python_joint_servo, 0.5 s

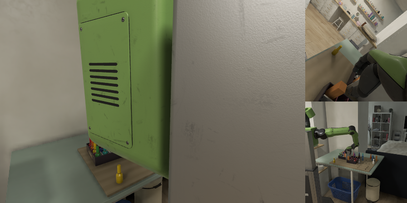R joints -50 105 92 46 39, 393 -380 974, 23 17 -96, 16 96 21, 41, tips 14 19 125, 24 74 125, 6 75 125, -10 40 66. Torso joints 777. Base. Camera -127 218 1310, 59 -78 -22, -80 -60 0
arm.servo_j([-0.869, 1.841, 1.603, 0.807, 0.684])
arm.gripper.move(0.041)
arm.move_thumb(0.014, 0.019, 0.125)
arm.move_index(0.024, 0.074, 0.125)
arm.move_middle(0.006, 0.075, 0.125)
arm.move_ring(-0.010, 0.040, 0.066)
torso.move(0.777)
base.move(0.000, 0.000, 0.000)

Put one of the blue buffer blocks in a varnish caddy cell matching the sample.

arm.servo_j([-0.781, 1.835, 1.573, 0.948, 0.742])
arm.move_thumb(0.015, 0.018, 0.125)
arm.move_index(0.024, 0.075, 0.125)
torso.move(0.778)
